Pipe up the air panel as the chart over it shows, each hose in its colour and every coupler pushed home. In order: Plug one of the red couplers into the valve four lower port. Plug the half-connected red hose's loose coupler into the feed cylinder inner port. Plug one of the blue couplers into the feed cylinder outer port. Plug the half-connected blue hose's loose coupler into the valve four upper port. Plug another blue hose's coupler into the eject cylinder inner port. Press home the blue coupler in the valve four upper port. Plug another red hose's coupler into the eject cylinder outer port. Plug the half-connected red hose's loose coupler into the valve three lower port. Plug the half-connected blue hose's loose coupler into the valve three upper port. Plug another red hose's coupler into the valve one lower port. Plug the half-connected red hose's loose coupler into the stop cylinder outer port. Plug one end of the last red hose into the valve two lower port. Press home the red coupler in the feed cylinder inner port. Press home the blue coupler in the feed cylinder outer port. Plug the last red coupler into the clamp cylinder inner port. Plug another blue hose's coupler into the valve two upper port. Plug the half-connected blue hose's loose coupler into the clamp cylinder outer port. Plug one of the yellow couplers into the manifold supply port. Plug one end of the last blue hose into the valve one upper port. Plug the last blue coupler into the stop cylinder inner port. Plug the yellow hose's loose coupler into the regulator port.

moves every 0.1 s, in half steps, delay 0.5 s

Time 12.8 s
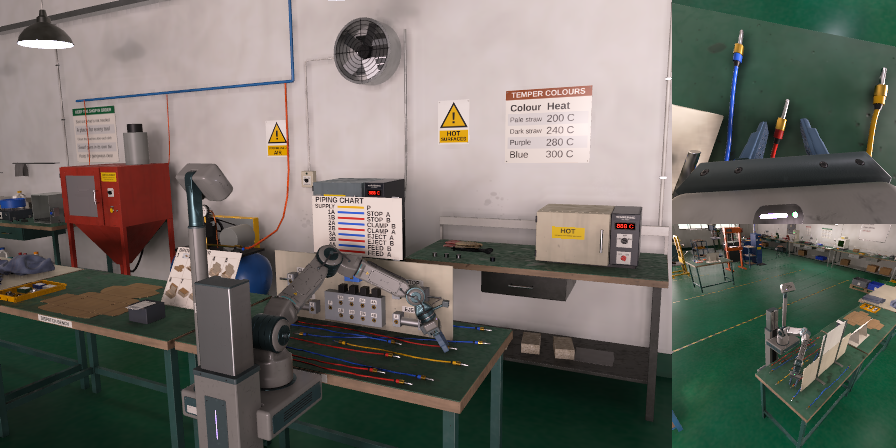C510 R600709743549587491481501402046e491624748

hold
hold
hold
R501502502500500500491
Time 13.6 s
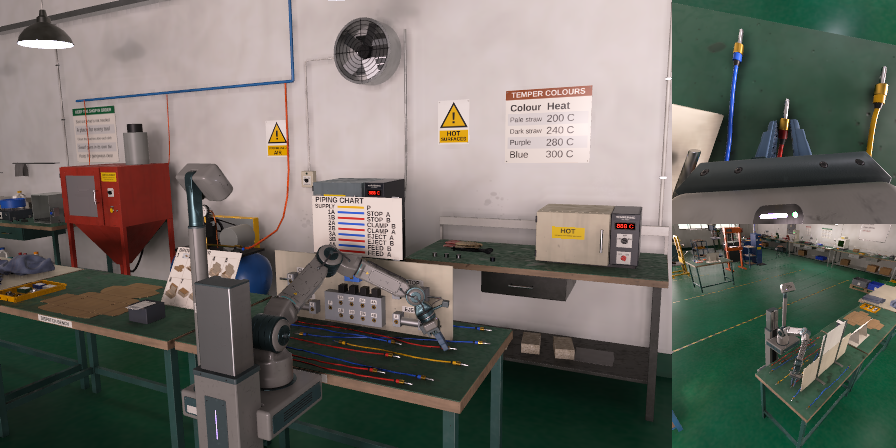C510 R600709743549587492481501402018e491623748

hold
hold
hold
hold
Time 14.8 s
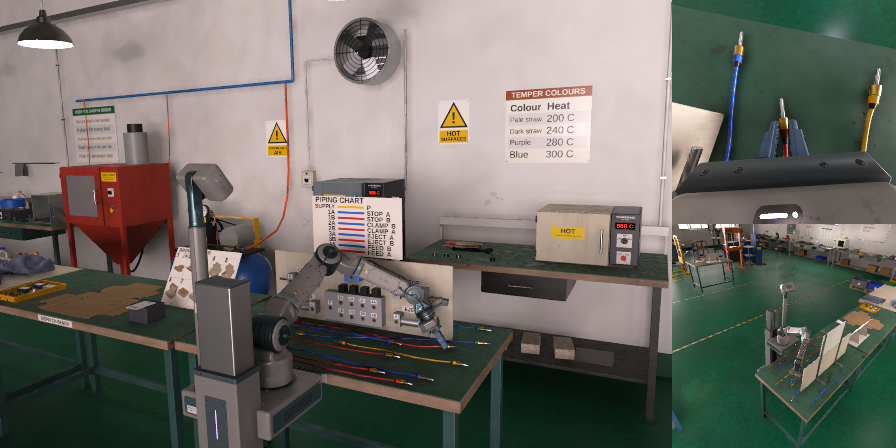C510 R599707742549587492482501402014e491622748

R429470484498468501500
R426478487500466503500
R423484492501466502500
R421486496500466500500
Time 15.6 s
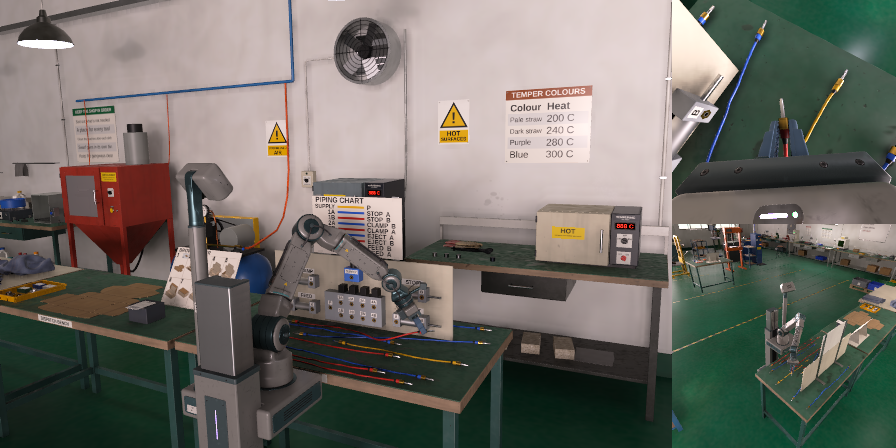C510 R576689734549587508516501401014e475591728

R426508542501466502500
R427510546500466500500
R432512555500468500500
R438512560501470502500e495500497
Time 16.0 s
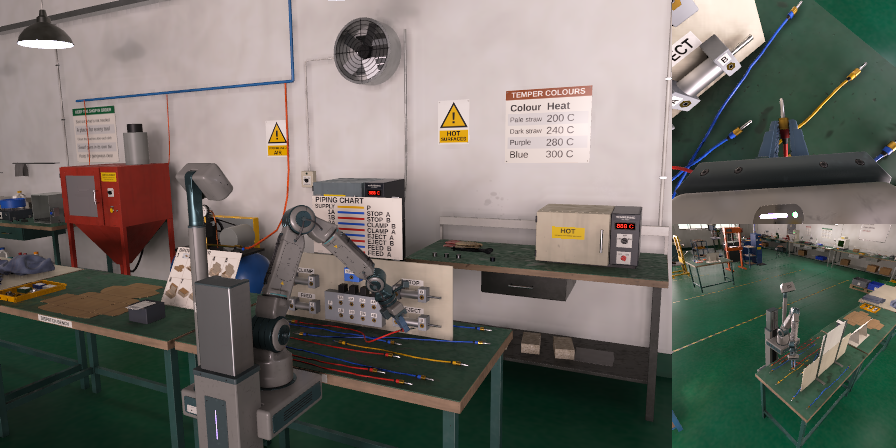C510 R559687736546587520540500408014e469579711

R442518565501472502500
R445522568500472500500
R452520570500472500500
R458518575501474502500
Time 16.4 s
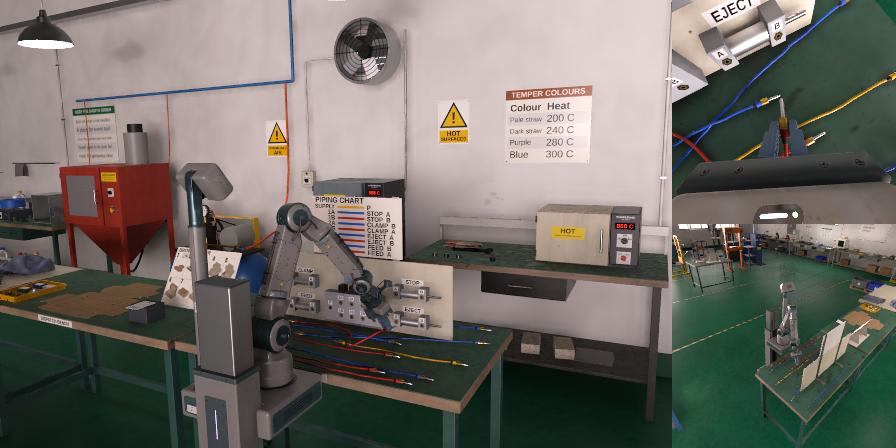C510 R544689745539587531561500421014e466575702

R468518580501478502500
R479518581500482500500
R493514572500486500500
R505510559500492500500
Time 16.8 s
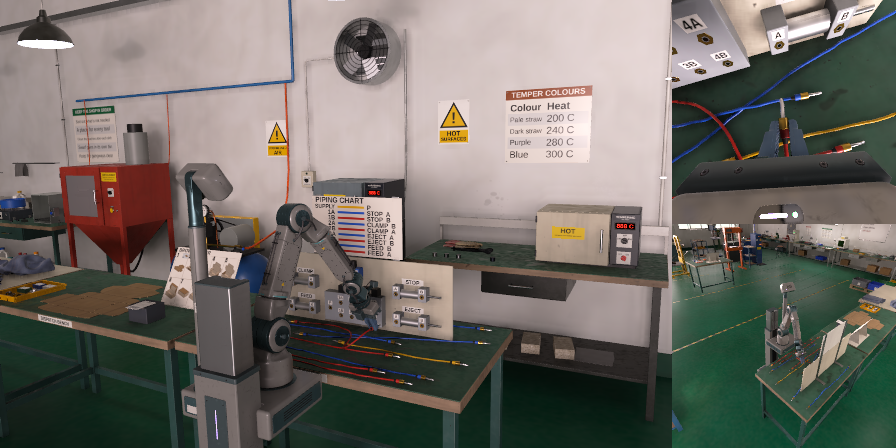C510 R532693758532587538576500435014e466576703

R512506539500496500500
R511504525
R508502509
R503500503
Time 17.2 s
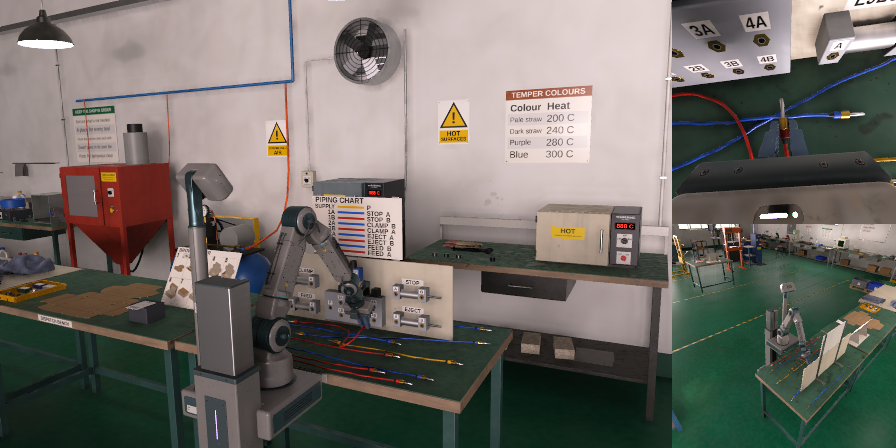C510 R526697775525587543585501448014e469579709

hold
hold
hold
hold
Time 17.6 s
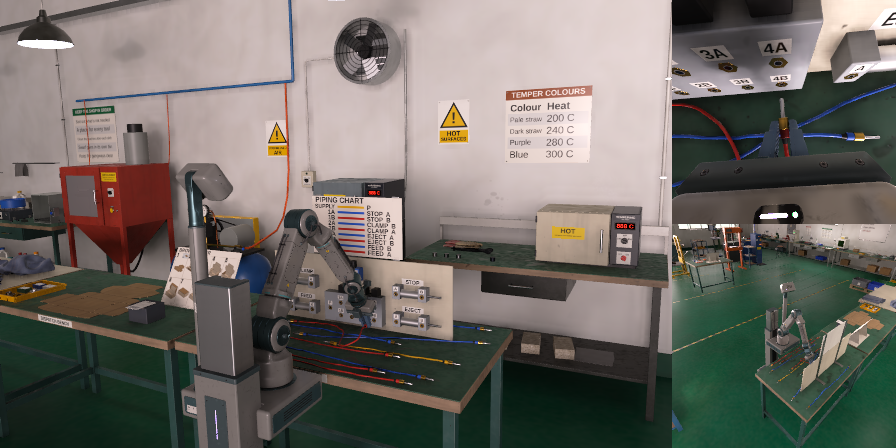C510 R528698782524587543587501450014e471582717

hold
hold
hold
hold
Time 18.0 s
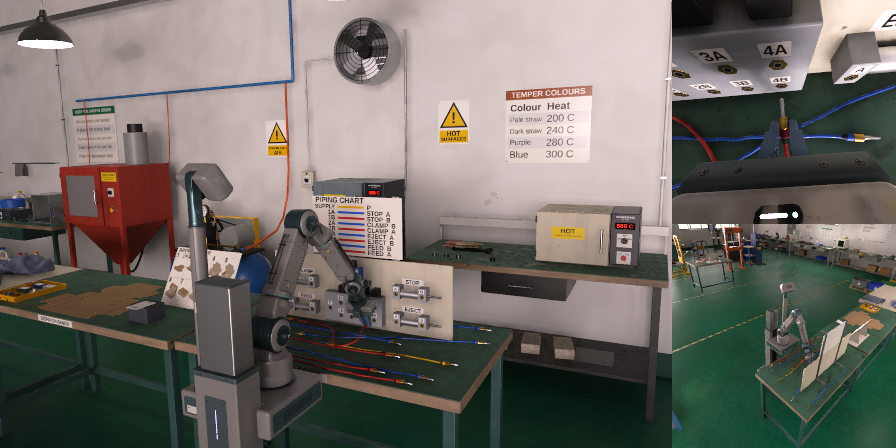C510 R529698782524587543586501450014e471583717

hold
hold
hold
hold
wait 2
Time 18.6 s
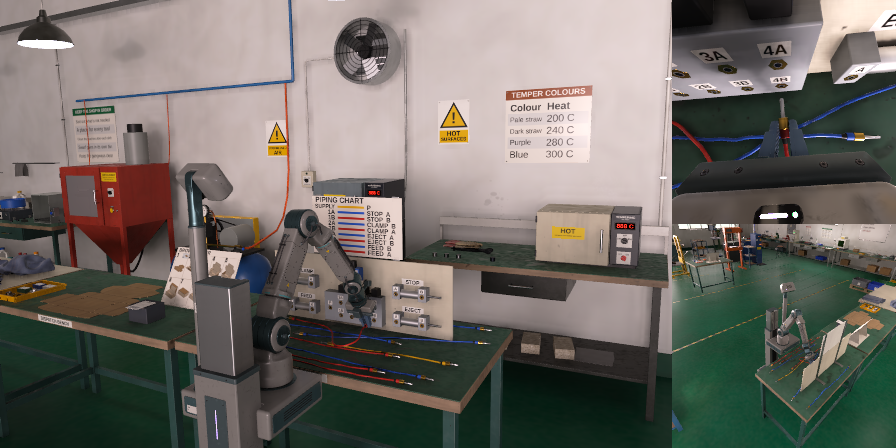C510 R529698782524587543586501450014e471583717

R504500505502502499500
R508500509502504499500
R509500511
R506498510
R505500509
R506500508
R505502506
R505500506
R504500507
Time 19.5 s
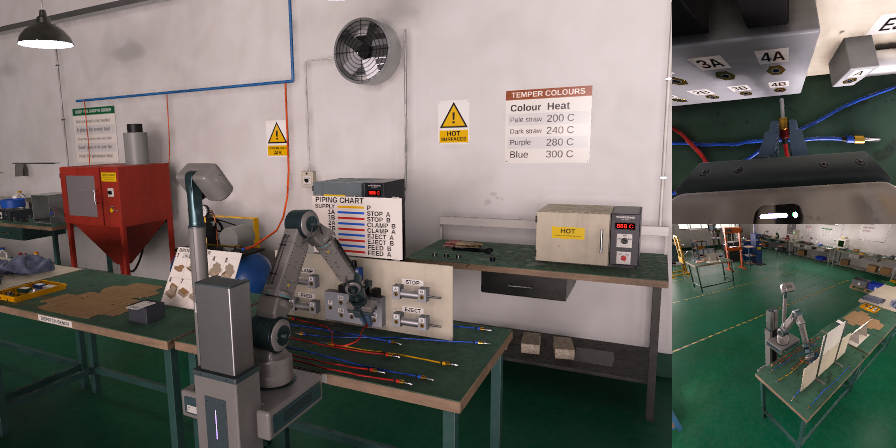C510 R530698784525587543586501448014e471583718

R505500506
R505500506
R506500508
R506500510
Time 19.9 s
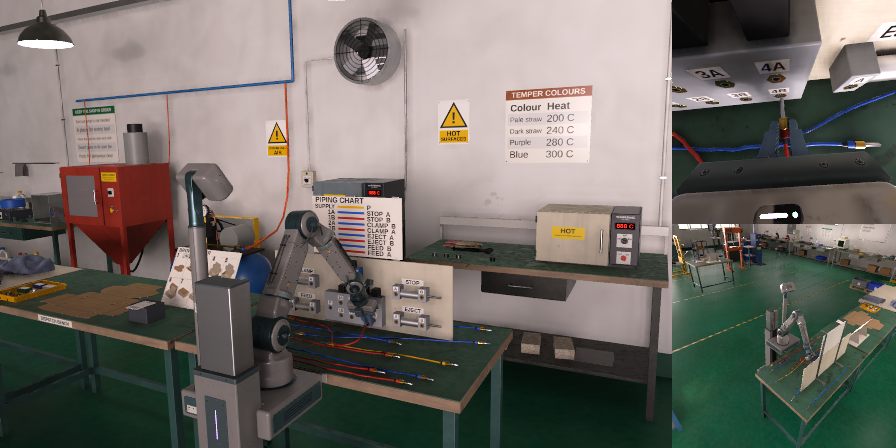C510 R531698785525587543586501448014e471584720

R506500508
hold
hold
hold
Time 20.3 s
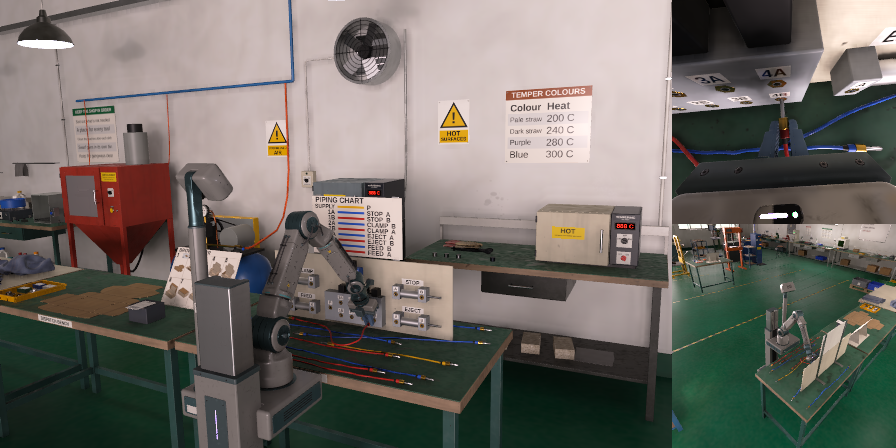C510 R532698787525587543586501449014e472585721

hold
R505500503
R507500505
R508500509
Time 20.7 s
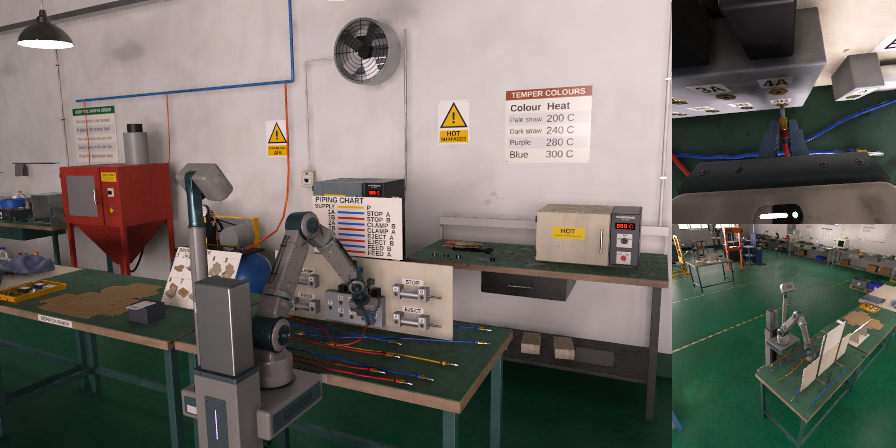C510 R532698788525587543586501449014e471585722

R509498511
R509498514
R508498512
R508500512
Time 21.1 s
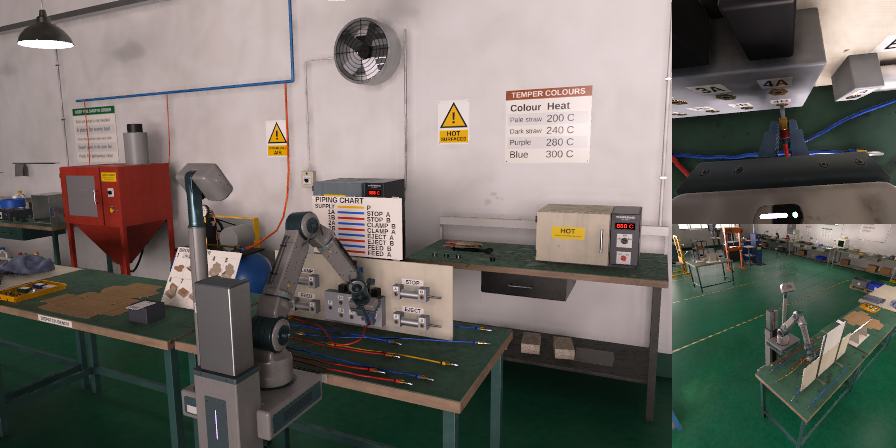C510 R533698788525587543586501449014e472586722

R509500514
R510500515
R510500518
hold
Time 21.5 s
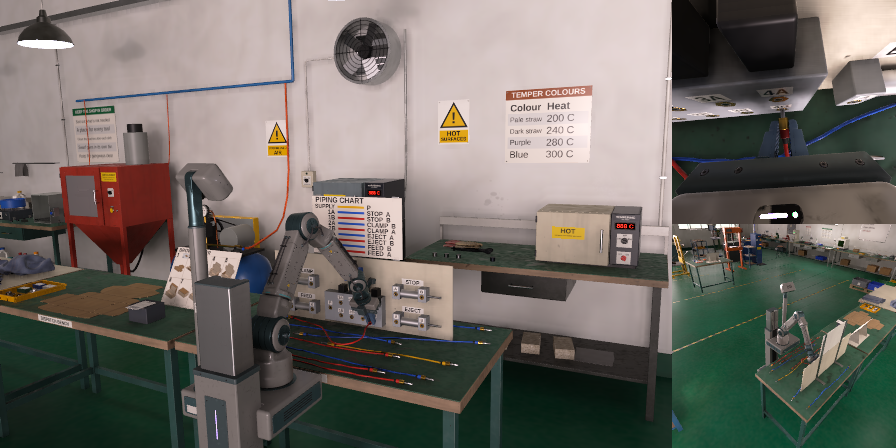C510 R534698790525587543586501449014e471587724

hold
hold
R508500509
R509500511
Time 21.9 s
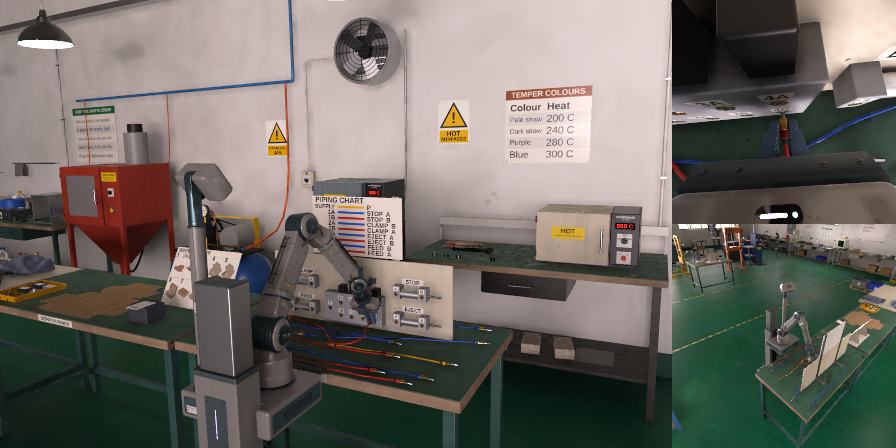C510 R534698791525587543586501449014e471587725

R510500512
R510500515
hold
R509500511
hold
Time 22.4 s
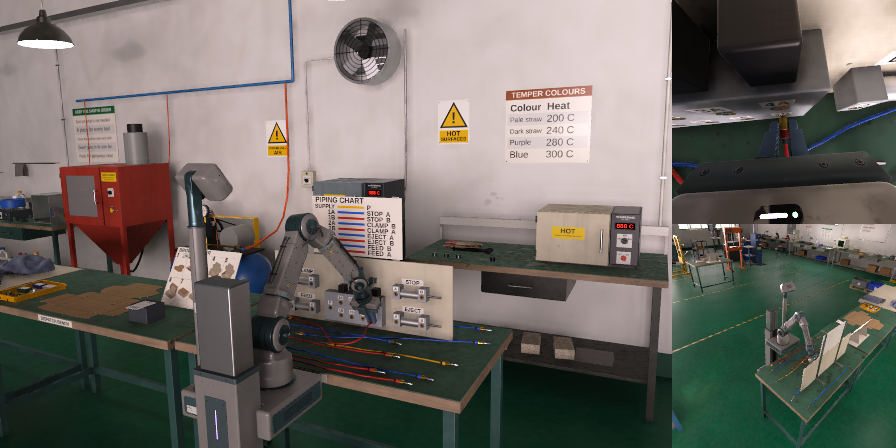C510 R535698792525587543586501448014e471588726

hold
hold
hold
hold
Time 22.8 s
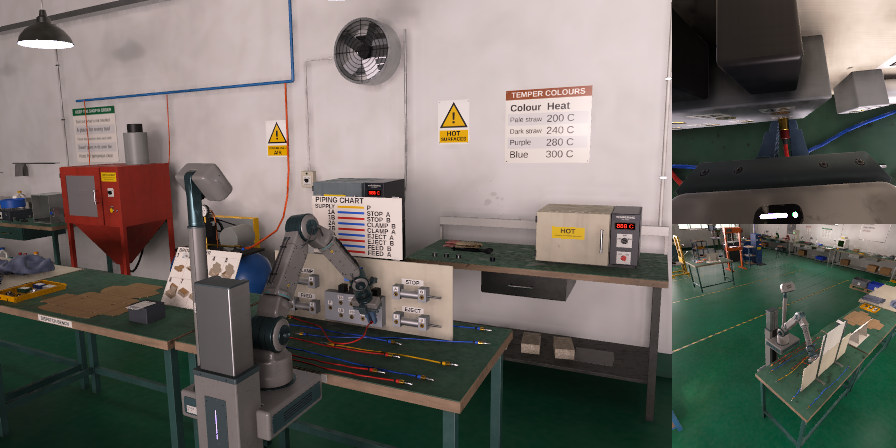C510 R535698793524587542586501449014e471588727

R510500512
hold
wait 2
R505500506
R504500502
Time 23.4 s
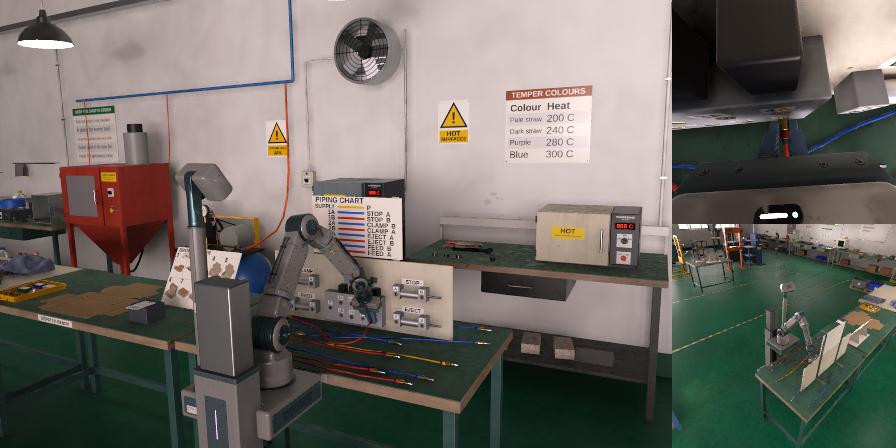C510 R535698793524587542586501449014e471588727

R502500499
R499500496
R499500493
R497502490
hold
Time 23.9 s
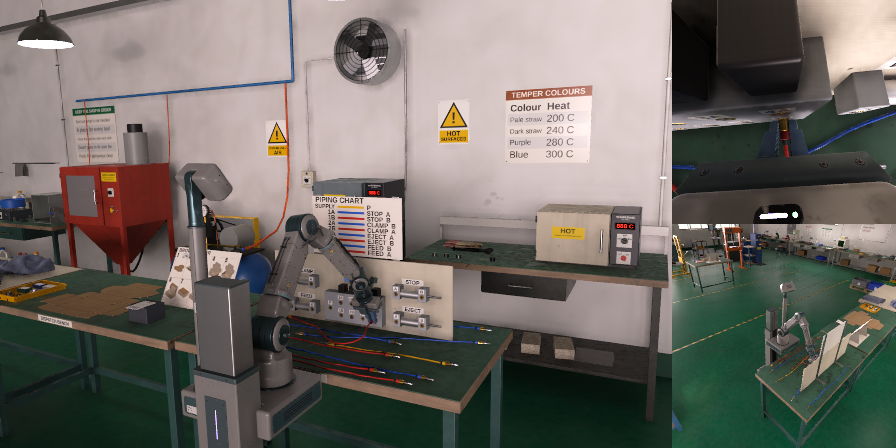C510 R535698793525587543586501449014e471588727

hold
hold
R498502494498500501518
R499500496
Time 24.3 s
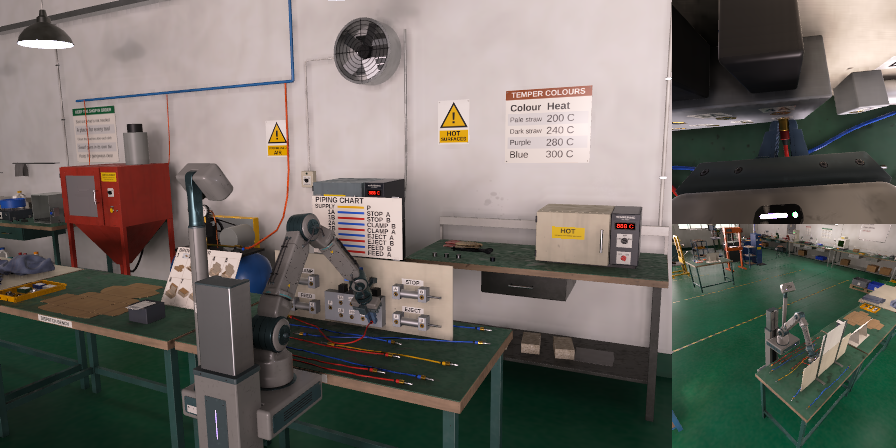C510 R535698793525586544586501449014e472588725

hold
R500500503
hold
hold
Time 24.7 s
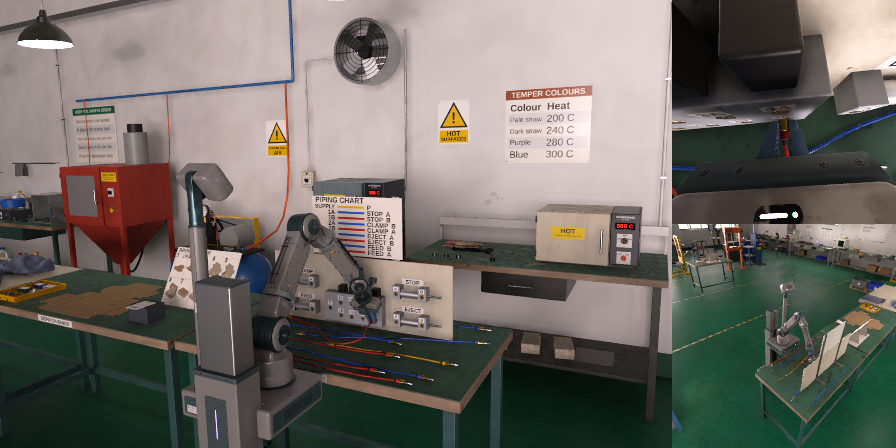C510 R535698793526586544586501449014e472587725

hold
hold
R497486500
R493470498
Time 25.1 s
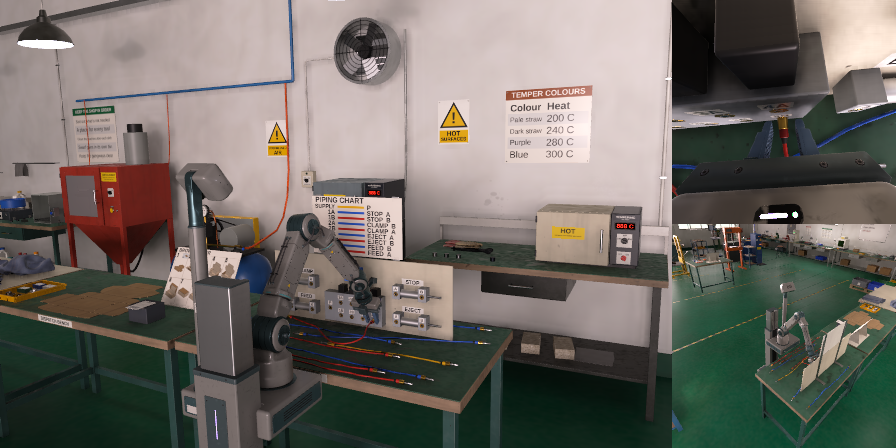C510 R535698792525586544586501449032e472588725

R479458494502496499500
R463454487500494500500
R444450487500488500500
R428452493500482500503
R417460504500476500500
R409468514498474501495
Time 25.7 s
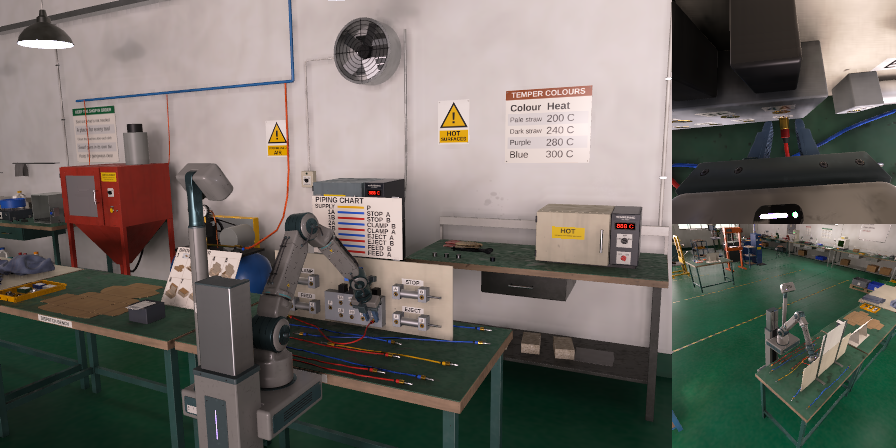C510 R534695792525586544586501449032e470586724

R404478523498472501500
R404486526498470501500e471490485
R407494529500470500500
R408502533500470500500
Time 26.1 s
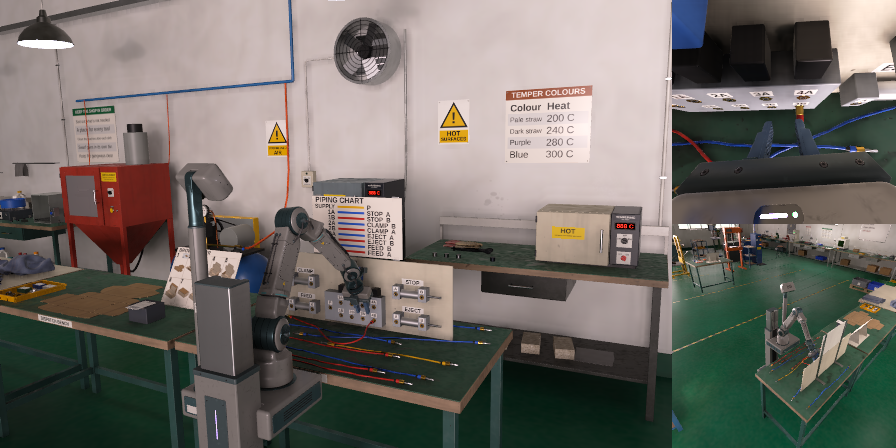C510 R524686790522586546590501456035e462580716

R410510537498470501500
R414520541498470501503
R418526549501472502500
R423530555501472502496
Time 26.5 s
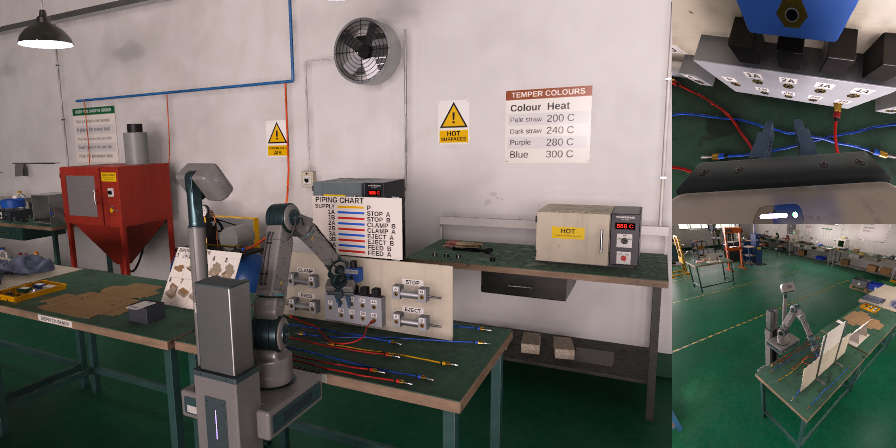C510 R504680794512586549597501475030e455576710

R428538558500472500500
R436546557500474500500
R449546551500478500500e505532556
R464538541501484502500
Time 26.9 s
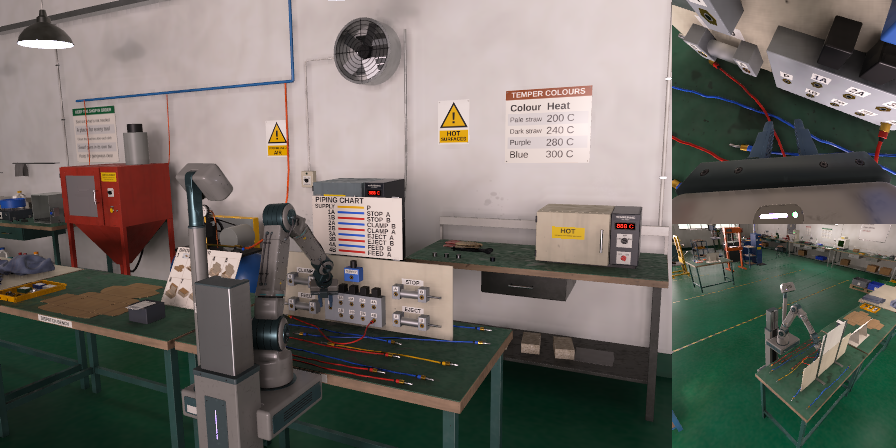C510 R486682802501587550600501496032e453577712

R475524529501490502500
R487514519500494500500
R492506509500496500500
hold
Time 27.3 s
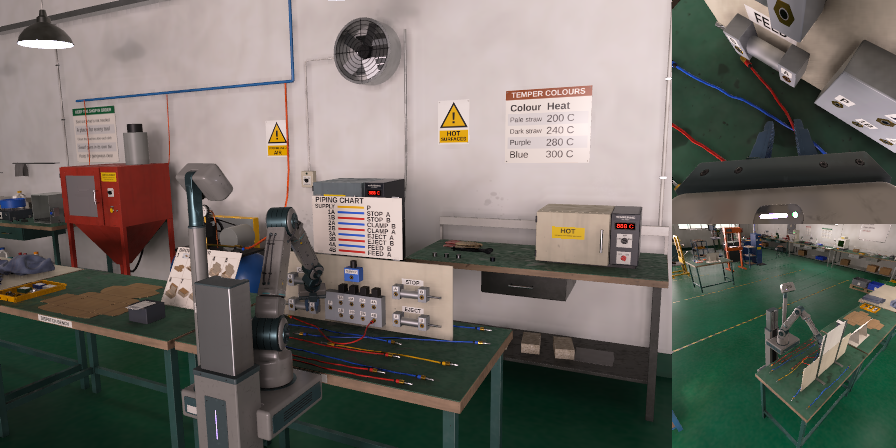C510 R471690813491587549599501516028e454582722

hold
hold
R514518507500502500500
R526534512
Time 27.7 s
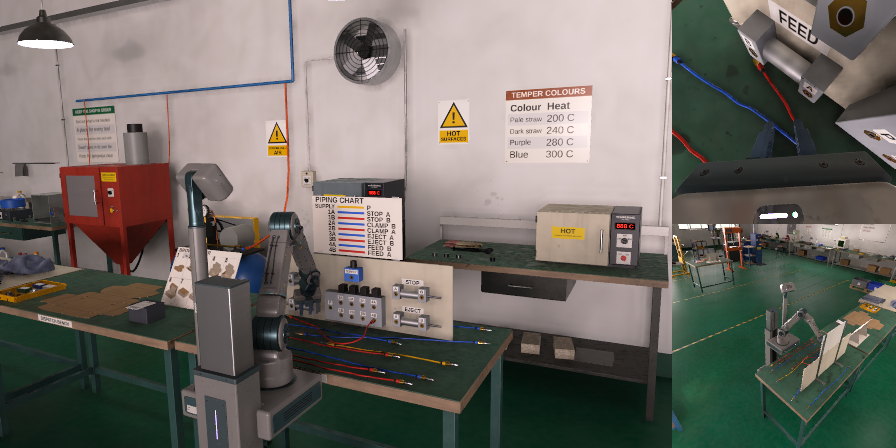C510 R465696820487587548597501524028e455586730

R530546514502504499500
R526544512502504499500
R516540510
R508536509
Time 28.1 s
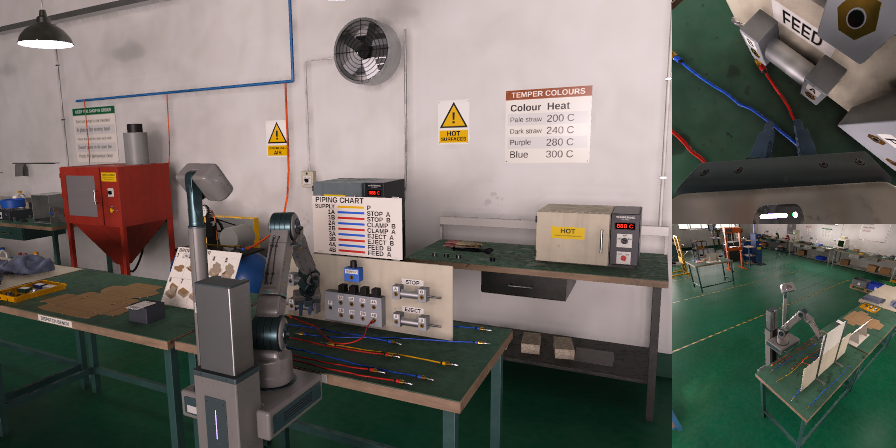C510 R464697821486587548597502525028e455587730

R504524505
hold
R500504500
R500504500500500500472
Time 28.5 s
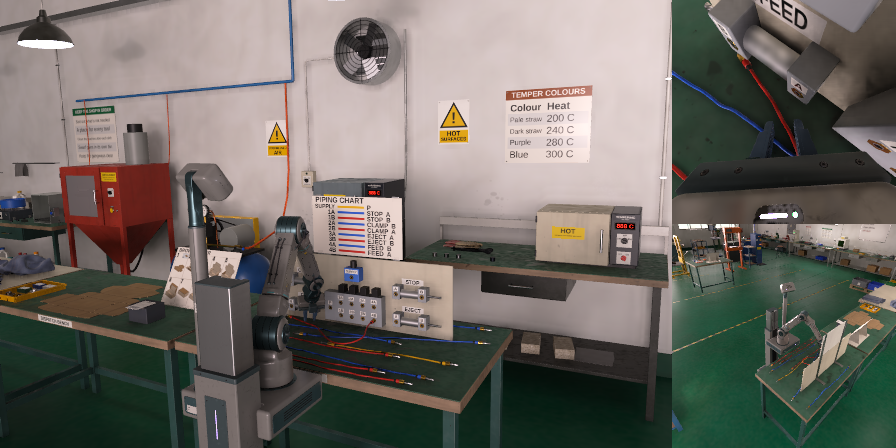C510 R470705823488587549597501523028e460591735

hold
hold
hold
hold
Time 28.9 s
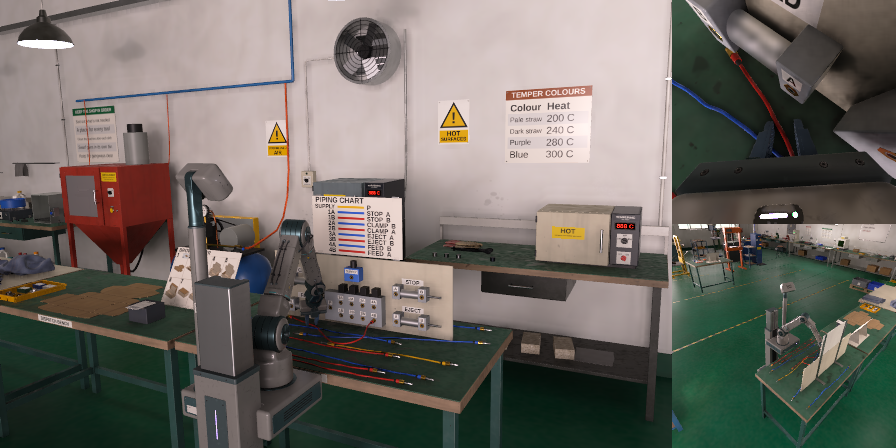C510 R471709824488586549597501523028e464594738

hold
hold
hold
R502504499
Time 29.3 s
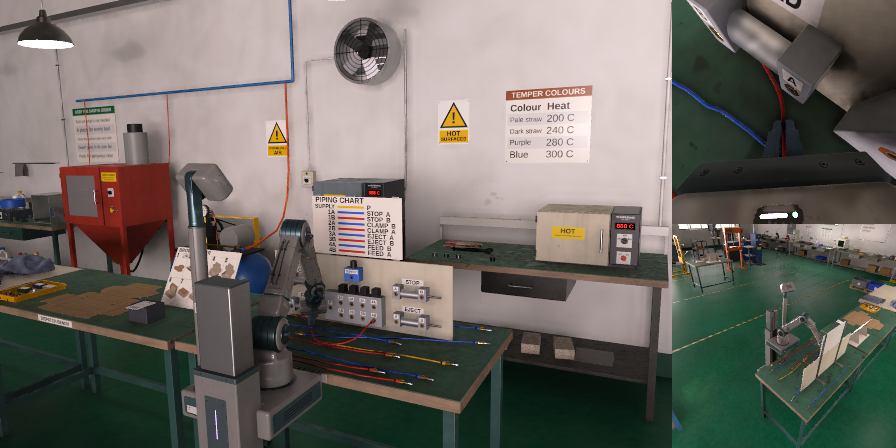C510 R471709824488586549597501523005e464594738

R499500493499496498500
R496494483499490498500
R491482471500480500500
R492470465501474502500
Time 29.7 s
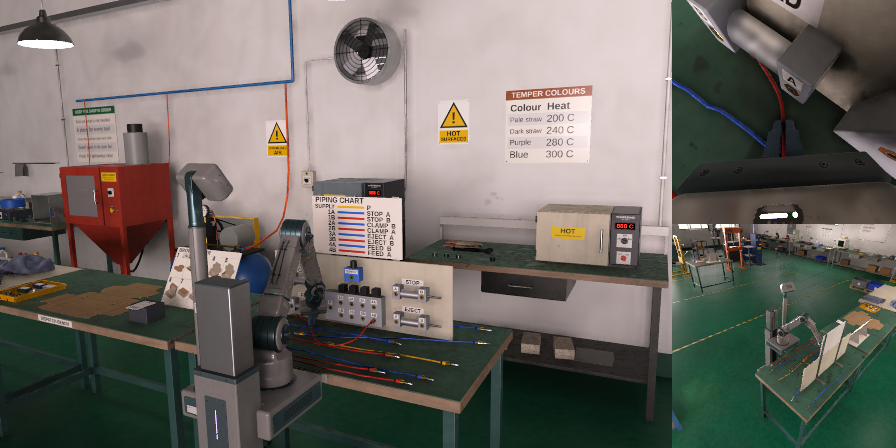C510 R471709824488586549597501523005e464594738

R488466461498468501500
R479466460498464501500e497476469
R475468458500462500500
R476472460500462500500
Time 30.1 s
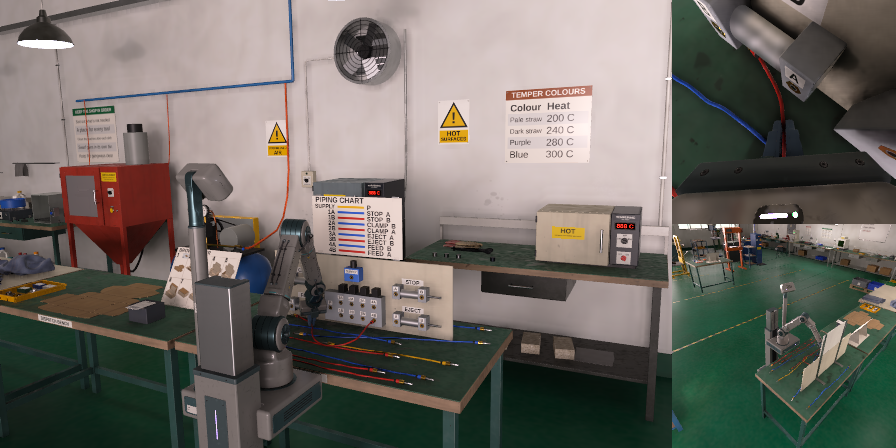C510 R470709823487587548597500526005e464594737

R478476461500464500500
R473480465498464501500
R470482468498462501500
R464486470500462500500
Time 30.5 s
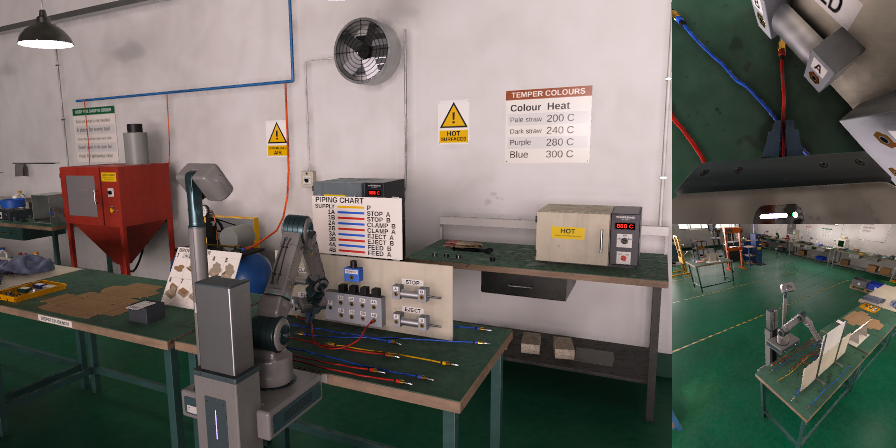C510 R468703815476587544589501546005e466589730

R460492474500464500500
R455498478500464500500
R456502485500466500500
R461502491500472500500
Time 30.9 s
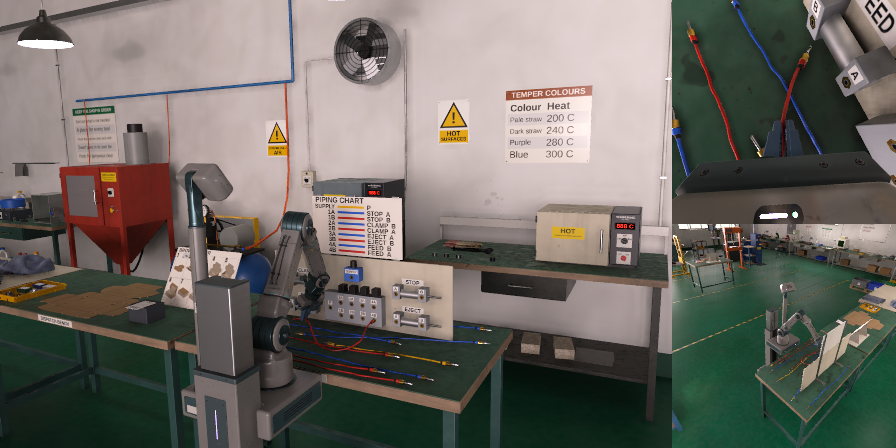C510 R463697807466587536573501568005e466585725

R471502493498480501500
R481504496498488501500
R490504498500494500500
R496500498
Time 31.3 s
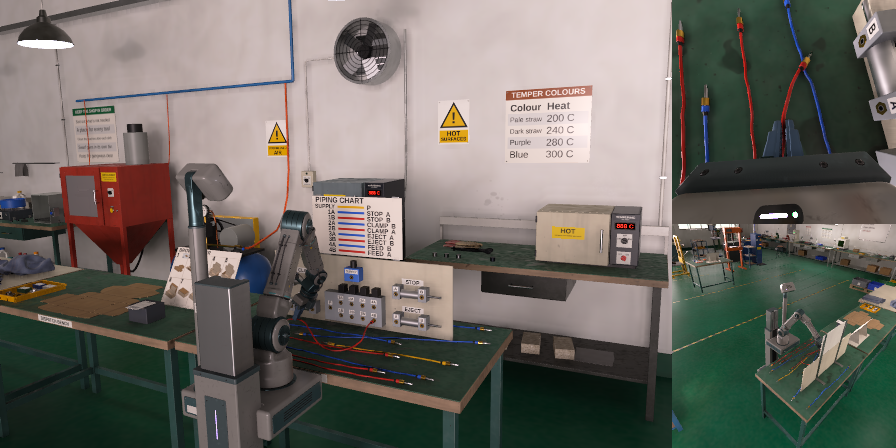C510 R454695801457587526553501585005e466585723

hold
hold
hold
R496502493500498500500
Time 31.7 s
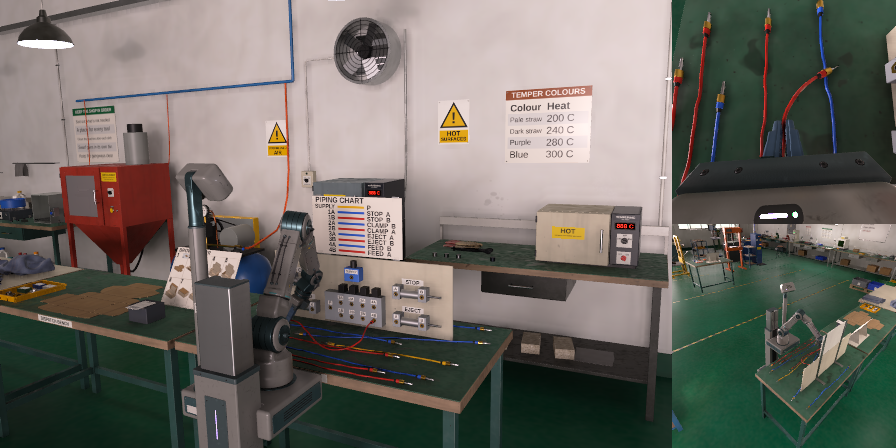C510 R448696800454587518539501592005e465586725

R492502481500496500500
R487504469500494500500
R483506462500492500500
R484508459500492500500
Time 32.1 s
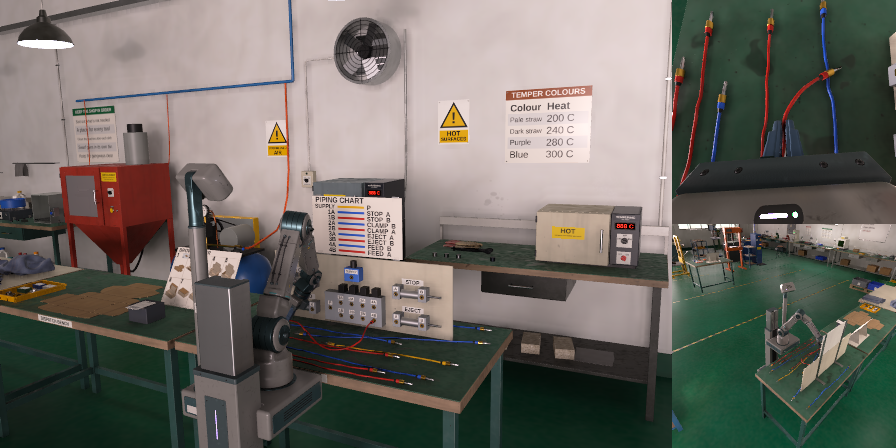C510 R447696800454587518538501593005e465585725

R485510458498494501500
R485516460498494501500
R485522463500492500500
R490530469500494500500
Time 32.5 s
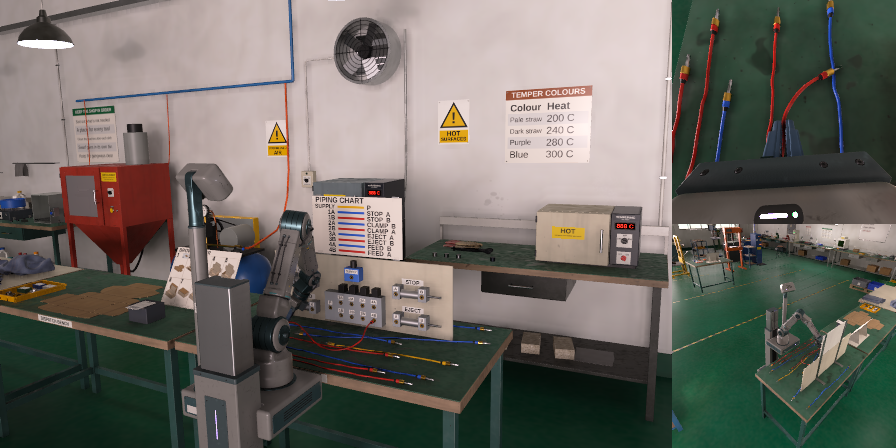C510 R446697796453587517536501593005e465584724

R492534475500496500500
R493530485
R495522494
hold
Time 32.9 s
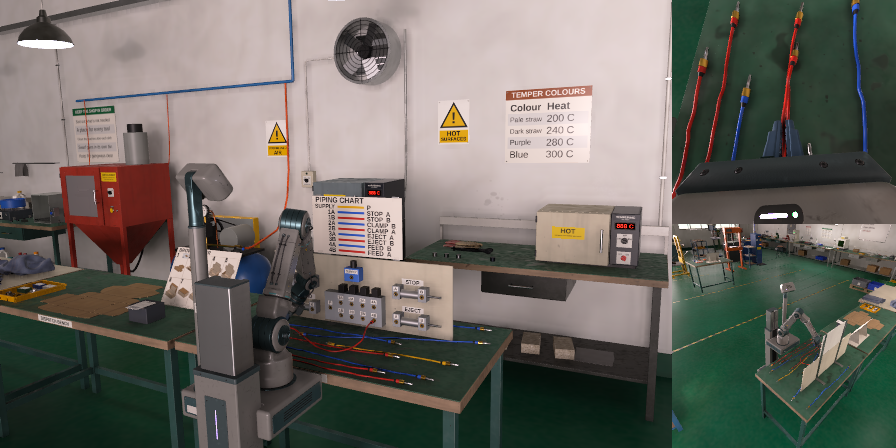C510 R442699788452587515531501595005e465583721

R502504499
hold
hold
hold
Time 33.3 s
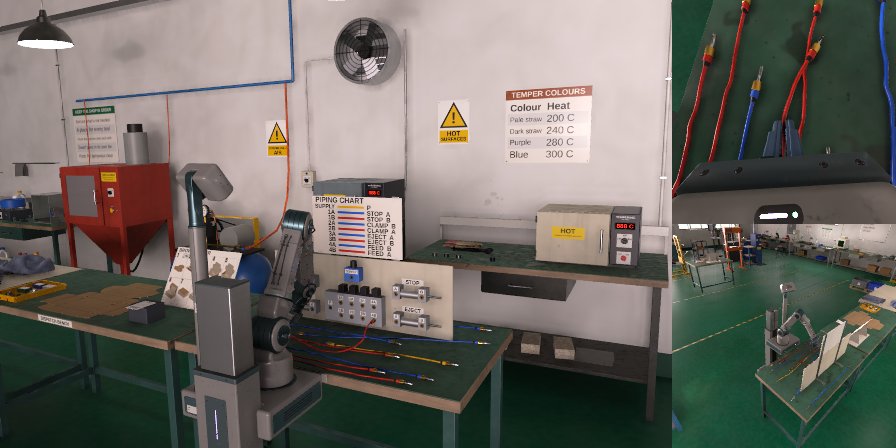C510 R440706783452587513528501596005e467584722

R504488515500504500500
R512478532500510500500
R516484541500512500500
R518500543500512500500e497510521
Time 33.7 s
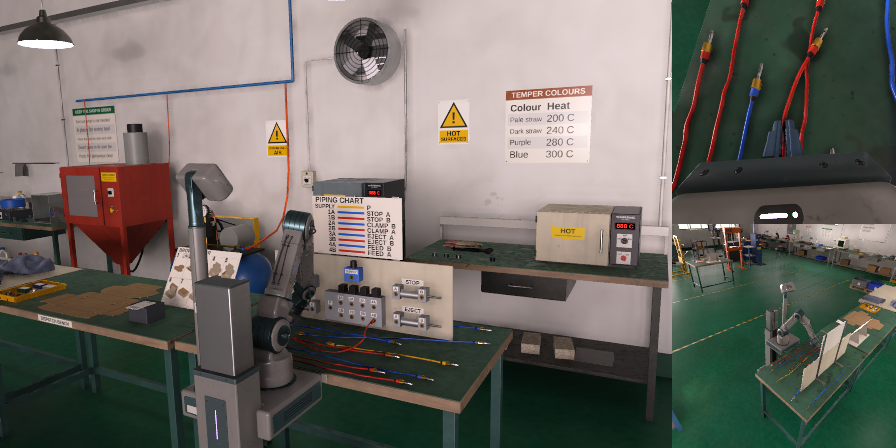C510 R440707782452587513528501596005e468585723

R514518535500508500500
R511526525500506500525
R506520513
R504506505
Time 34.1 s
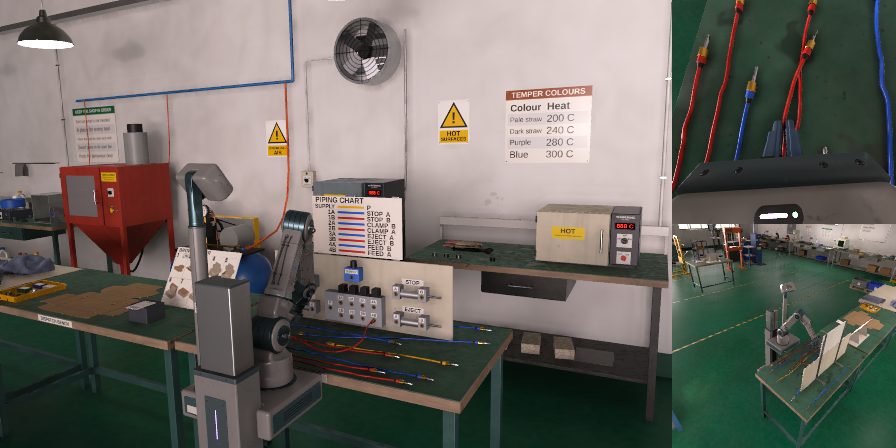C510 R441705785452587515531501595005e467585723

hold
hold
hold
R492492506
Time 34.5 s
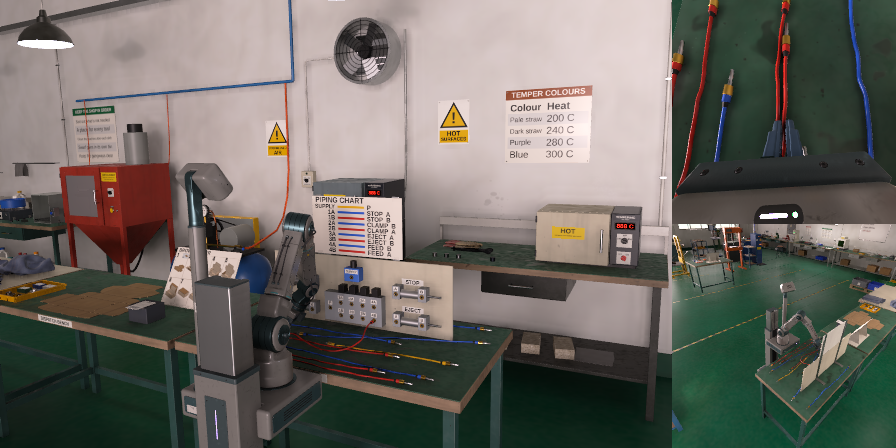C510 R444707793453587517537501593016e468588728

R483480511500502500503
R467468517
R456464522502504499495
R446470522502506499500
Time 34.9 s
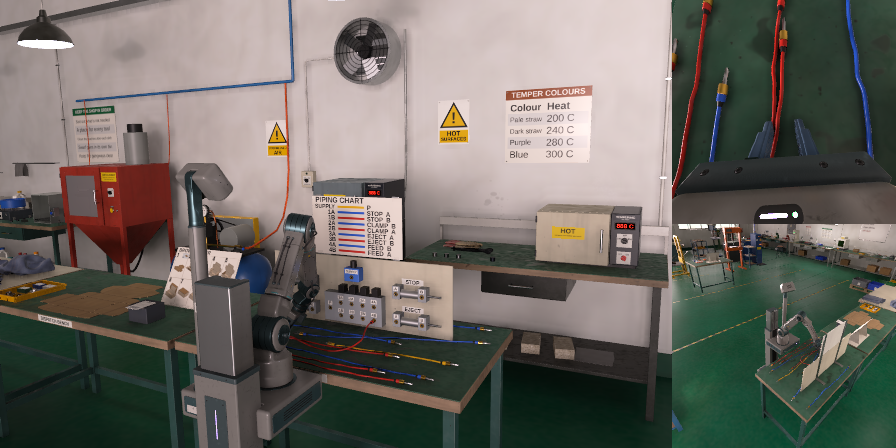C510 R445708793453587518537501593031e468588728

R441478523500508500500
R440486525500510500500
R438490526500510500500
R437498527500510500500
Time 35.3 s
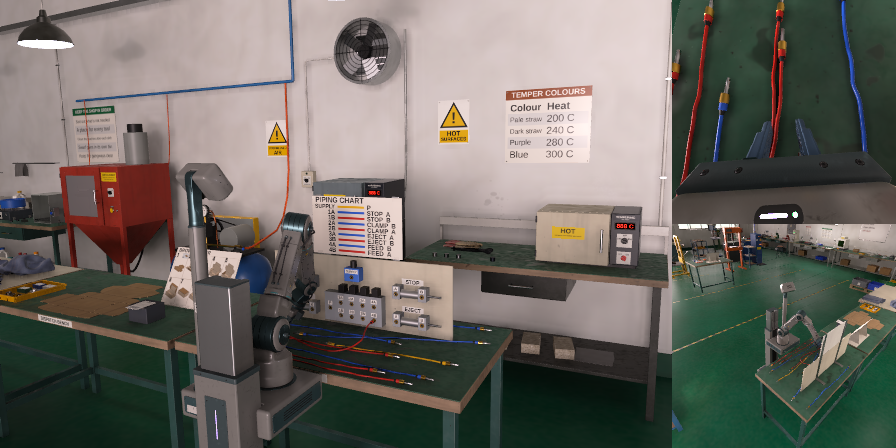C510 R441704795453587518538501592034e465587728

R440504528500510500500
R444512527500510500500
R450518524501508502500
R466522516501506502500
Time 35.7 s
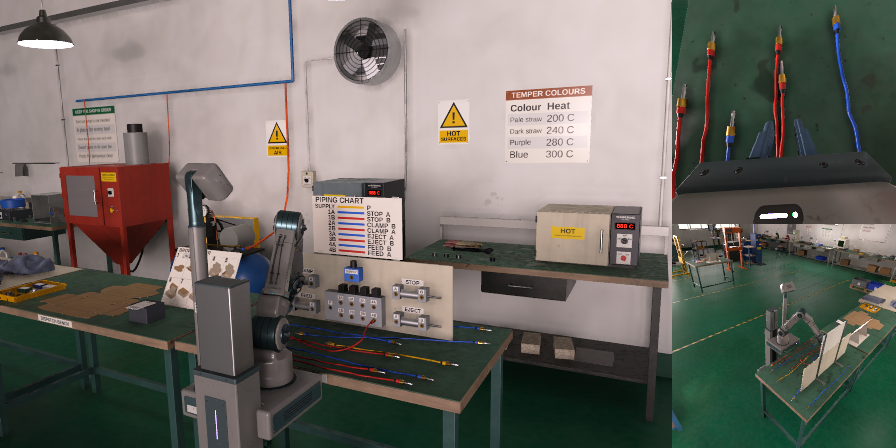C510 R429699800455587521543501590029e458585727

R482520510
R494512502
hold
hold
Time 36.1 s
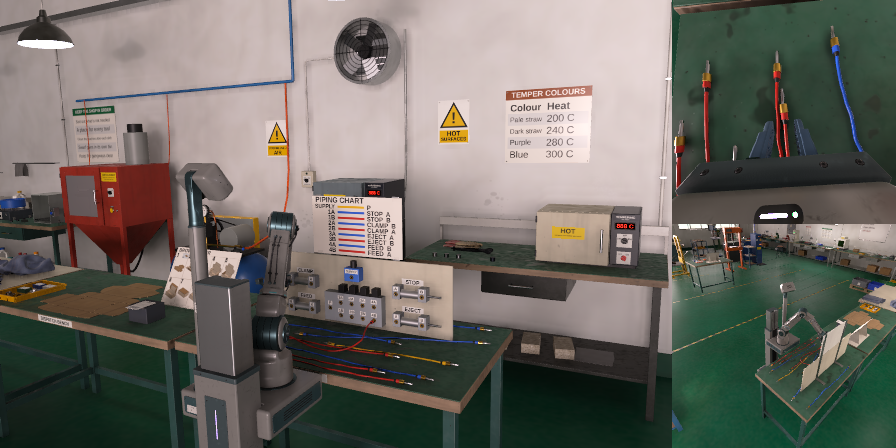C510 R417700806457587524550501587029e452587731

hold
hold
hold
hold
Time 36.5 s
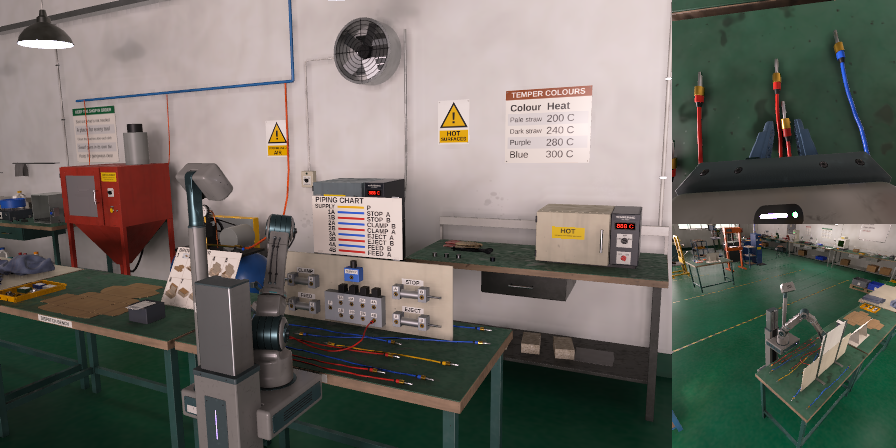C510 R412704808457587525552501585029e451589735

R498500501
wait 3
R501508502
R503516503
R503518503
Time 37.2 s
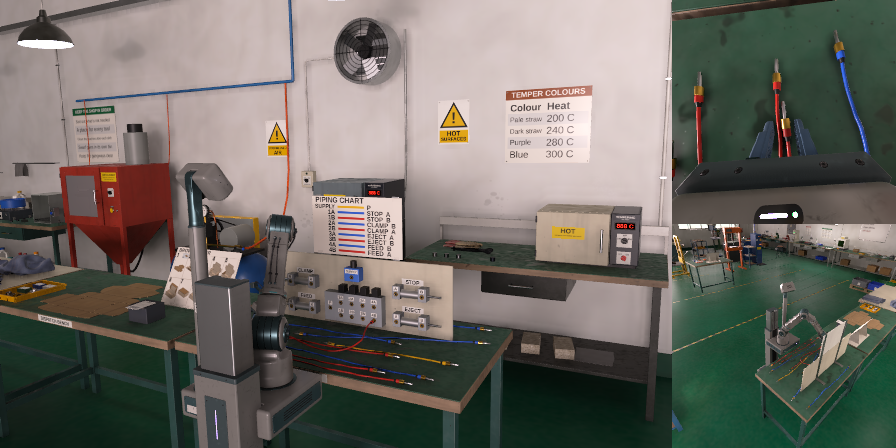C510 R412704809457587525552501585029e451589735

R501512502
R502506506
R508504512
R511502517e491506508
R511502519
